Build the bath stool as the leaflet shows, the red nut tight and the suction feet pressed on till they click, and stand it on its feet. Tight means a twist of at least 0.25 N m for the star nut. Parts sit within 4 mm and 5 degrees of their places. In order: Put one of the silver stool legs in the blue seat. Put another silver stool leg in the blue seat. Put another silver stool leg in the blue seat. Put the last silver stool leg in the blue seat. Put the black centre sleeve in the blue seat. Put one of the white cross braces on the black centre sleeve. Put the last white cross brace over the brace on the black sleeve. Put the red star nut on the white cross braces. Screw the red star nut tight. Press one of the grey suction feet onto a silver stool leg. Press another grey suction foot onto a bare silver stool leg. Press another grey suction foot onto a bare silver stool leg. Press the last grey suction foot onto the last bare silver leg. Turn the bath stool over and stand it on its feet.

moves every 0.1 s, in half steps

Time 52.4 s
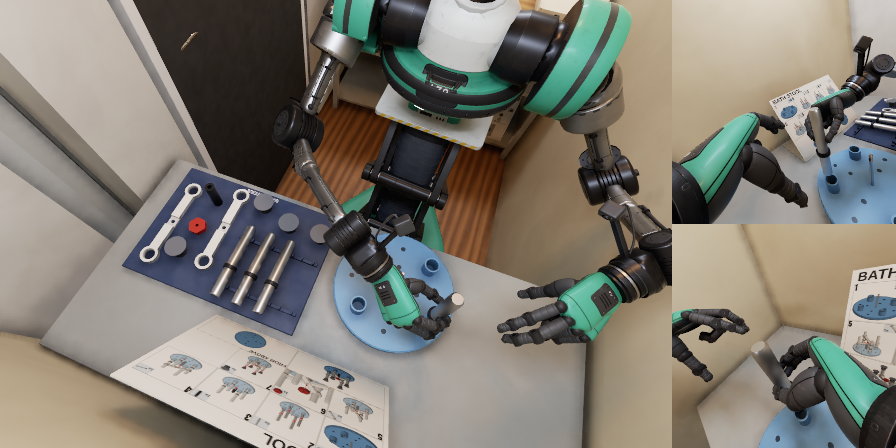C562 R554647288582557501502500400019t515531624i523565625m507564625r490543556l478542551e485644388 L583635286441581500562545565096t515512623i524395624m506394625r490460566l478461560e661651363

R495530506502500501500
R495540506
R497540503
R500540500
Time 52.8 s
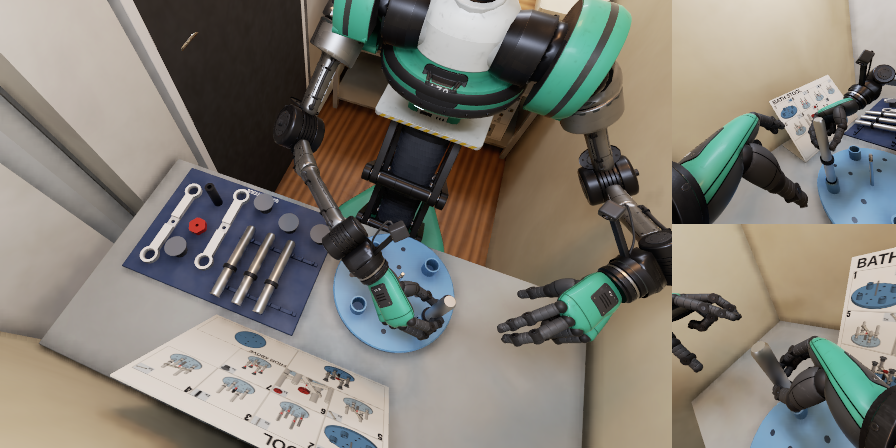C562 R553655289582557502502501400019t515531624i523565625m507564625r490543556l478542551e485646391 L583635286441581500562545565096t515512623i524395624m506394625r490460566l478461560e661651363

R501538498
R500536500
R500530500
R500520500
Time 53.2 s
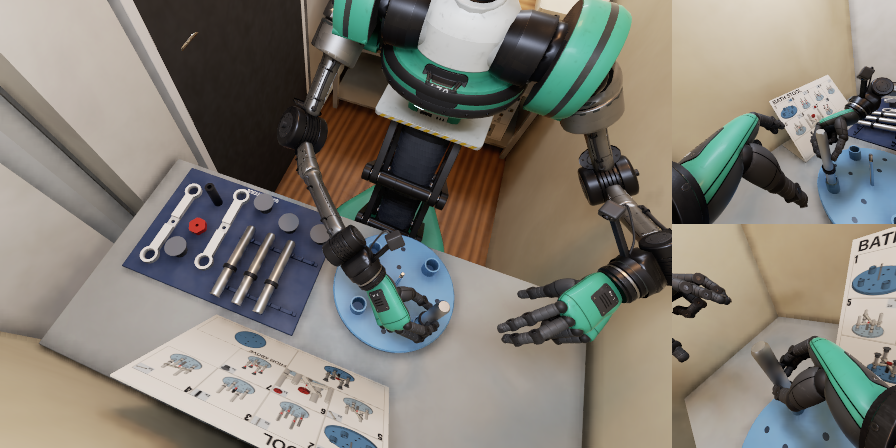C562 R553663289582557502502501400019t515531624i523565625m507564625r490543556l478542551e487649392 L583635286441581500562545565096t515512623i524395624m506394625r490460566l478461560e661651363

R500508500
hold
R499504502
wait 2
Rt500512496i500494498m499493497
Rt500504499i500498500m500498499
R497502500t500499500i500501500m500501500
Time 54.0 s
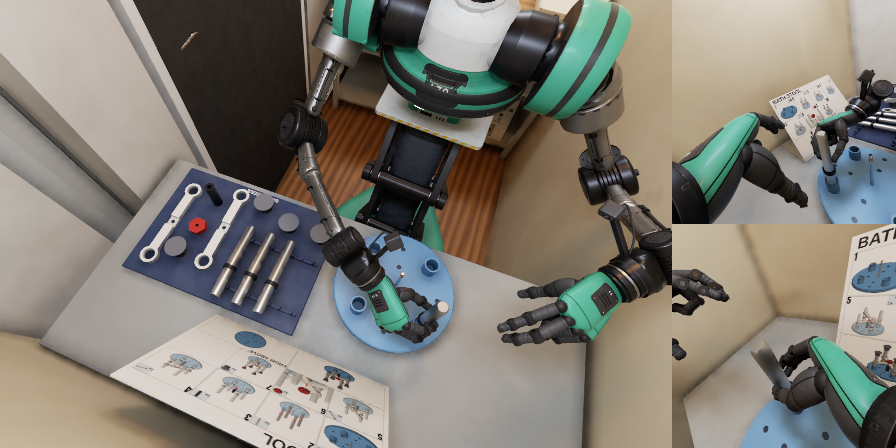C562 R553663289582557502502500400019t515530624i524565625m506564624r490543556l478542551e487649392 L583635286441581500562545564096t515512623i524395624m506394625r490460566l478461560e661651363

R493500499t500499500i499502500
R477486499t500498500i499502500m500502500
R460472501t500498500i500502500m500502500
R453464500497498503500t500494500i500505500m500506500r500499501l500499501
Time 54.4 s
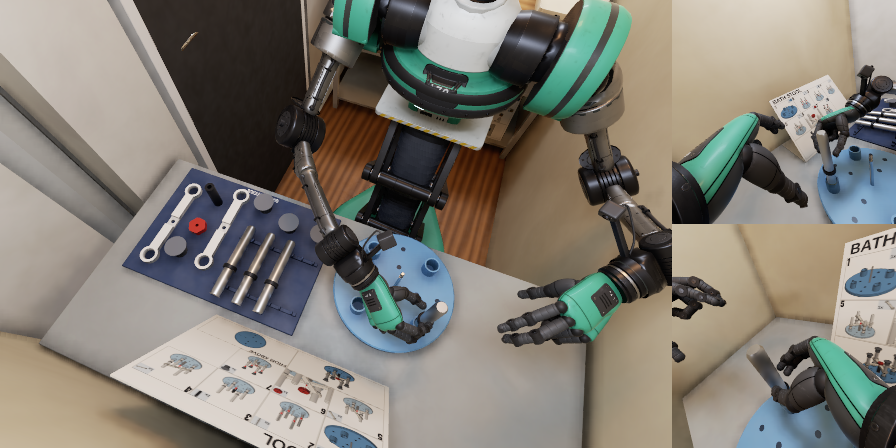C562 R548661289582557502501501400024t516528624i523567625m507566625r490543556l478542551e485648393 L583635286441581500562545565096t515512623i524395624m506394625r490460566l478461560e661651363

R455466501494494508500t500488500i501511500m500511500r500497503
R461472503487488515500m500510500r500498506l501498505
R467482509483484523500r500499504l501499503
R470488511481482526500m500503500r500500503l501499506
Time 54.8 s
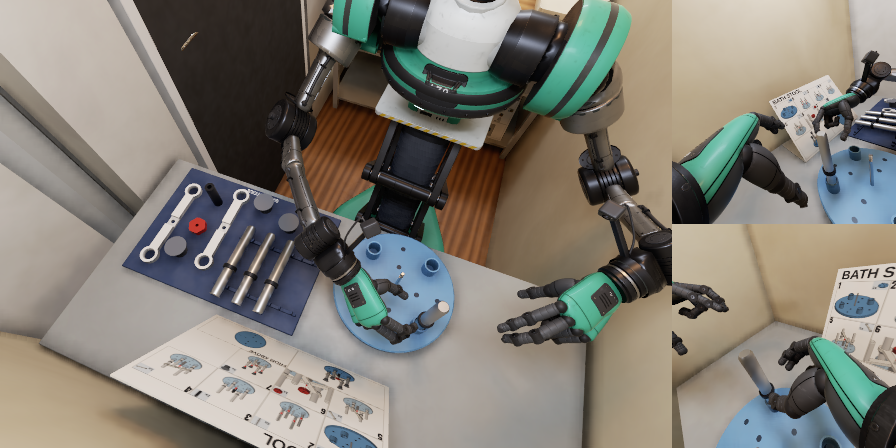C562 R540656290575566502509493401046t515517624i524578625m507577625r490540561l478540555e480644393 L583635286441581500562545564096t515512623i524395624m506394625r490460566l478461560e661651363

R471490515480480527500r500500502
R470494520480480527500r500500502l500499504
R469498521480482527500r500500502l500500502
R469502524480482527500r500500502
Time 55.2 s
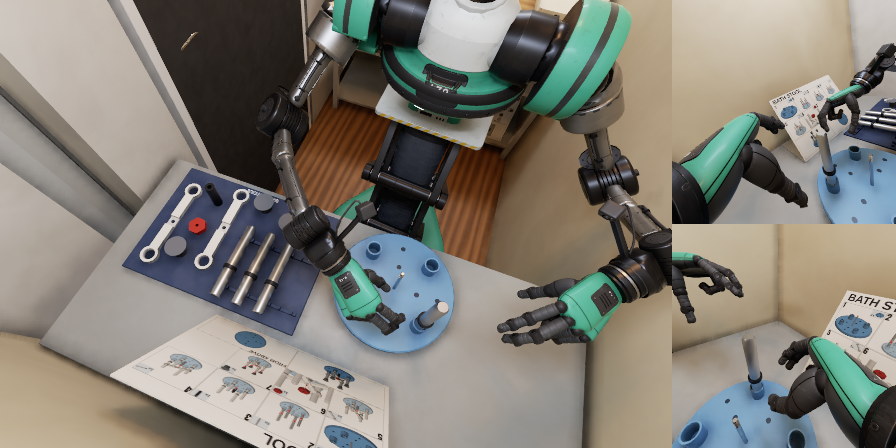C562 R533655293560580501526482405047t515516624i524578625m507578625r490540564l478539559e475642395 L583635286441581500562545564096t515512623i524395624m506394625r490460566l478461560e661651363

R468504525481480526500r500500502
R467506527482480527500r500500502
R464506527482482527500
R463508529480482527500e470488527
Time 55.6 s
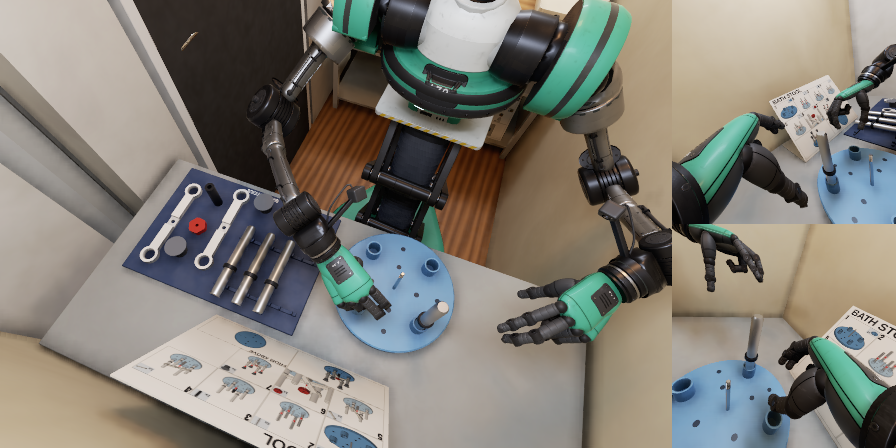C562 R525656299543590496543476413047t515516624i524578625m507578625r490540566l478539559e470640399 L583635286441581500562545564096t515512623i524395624m506394625r490460566l478461560e661651363

R461510530480480527500
R460512529482480527500
R457516529482482527500
R456518531482482527500
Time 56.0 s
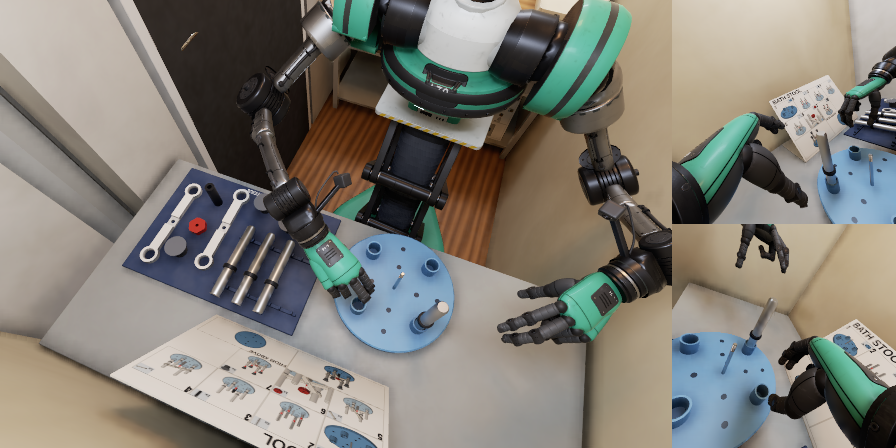C562 R515659305525596487560475424047t515516624i524578625m507578625r490540566l478539559e464638406 L583635286441581500562545564096t515512623i524395624m506394625r490460566l478461560e661651363

R453518531482480527500
R450518531482480527500
R447520531482482527500
R445522532482482527500
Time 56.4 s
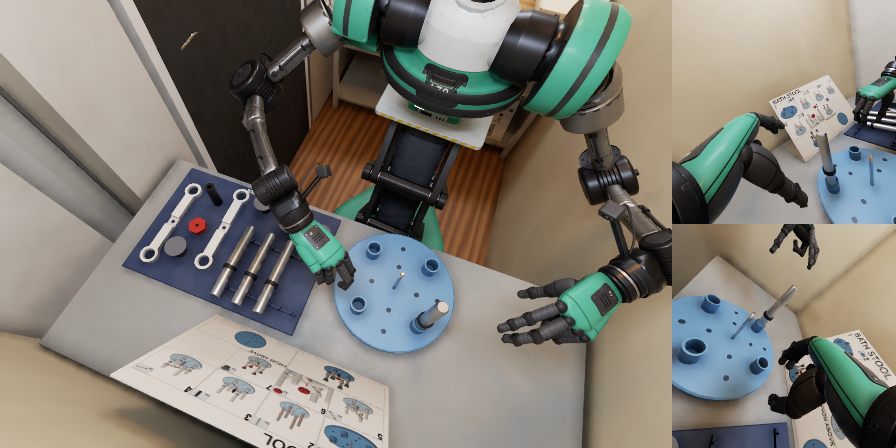C562 R504664312507597476574479436047t515516624i524578625m507578625r490540566l478539559e459637415 L583635286441581500562545564096t515512623i524395624m506394625r490460566l478461560e661651363

R442524532481480529500
R439526532484480528500
R436526532484480528500
R429526532482480527500
